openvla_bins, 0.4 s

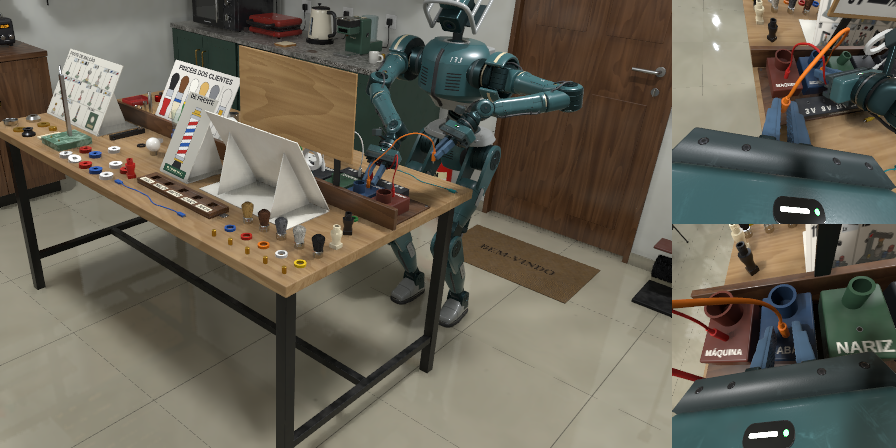R 111 -143 2080, -46 82 -33, -83 -27 48, 23. L 320 -223 2029, -72 69 -8, -47 -41 78, 10. Base. Camera 872, 4 -89 -44

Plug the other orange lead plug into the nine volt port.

135 110 130 128 128 128 61 128 128 128 128 128 128 0 128 128 128
